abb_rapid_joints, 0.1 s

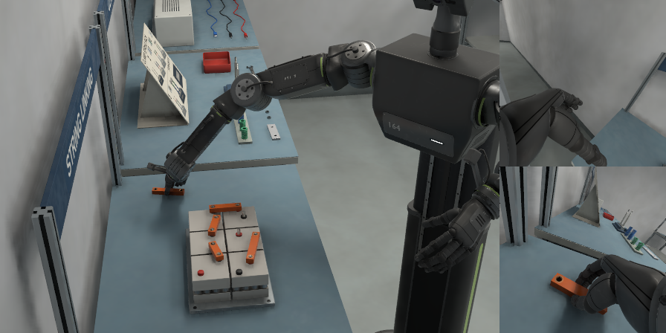R joints 58 60 -118 42 72 -58 156, 350 -706 14, 17 -29 -94, -79 -61 5, 16, tips 13 25 104, 20 53 105, 5 53 105, -9 34 55, -18 33 49. L joints 60 84 -53 127 66 -46 97, 507 251 396, 31 -71 -64, -89 -44 6, 81, tips 13 10 103, 18 -89 104, 3 -89 105, -11 -90 102, -24 -88 86. Torso joints 879. Base. Camera 1384 696 1112, -61 -61 -51, -70 71 -2
T_ROB_R: MoveAbsJ [58.4,59.5,-117.7,42.4,72.1,-57.9,155.9], vmax, fine, tool0;
T_ROB_R: g_MoveTo 15.7;
T_ROB_R: Set_thumb [13.0,25.0,104.3];
T_ROB_R: Set_index [19.7,53.3,105.5];
T_ROB_R: Set_middle [5.5,53.4,105.2];
T_ROB_R: Set_ring [-8.6,34.0,55.1];
T_ROB_R: Set_little [-18.0,32.7,49.5];
T_ROB_L: MoveAbsJ [60.2,83.9,-52.9,127.2,66.5,-45.8,97.2], vmax, fine, tool0;
T_ROB_L: g_MoveTo 80.6;
T_ROB_L: Set_thumb [12.6,10.3,103.3];
T_ROB_L: Set_index [17.8,-89.0,104.3];
T_ROB_L: Set_middle [3.3,-89.5,105.3];
T_ROB_L: Set_ring [-10.6,-90.1,102.1];
T_ROB_L: Set_little [-23.6,-87.9,85.7];
Set_torso [878.5];
Set_base [0.0,0.0,0.0];

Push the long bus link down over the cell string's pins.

T_ROB_R: MoveAbsJ [59.0,60.1,-117.8,43.6,71.6,-58.3,156.3], vmax, fine, tool0;
T_ROB_R: g_MoveTo 0.0;
T_ROB_R: Set_thumb [15.0,49.0,95.3];
T_ROB_R: Set_index [17.7,40.3,101.5];
T_ROB_R: Set_middle [4.5,41.4,100.2];
T_ROB_R: Set_ring [-8.6,34.0,53.1];
T_ROB_R: Set_little [-18.0,33.7,47.5];
Set_base [0.1,0.0,0.0];
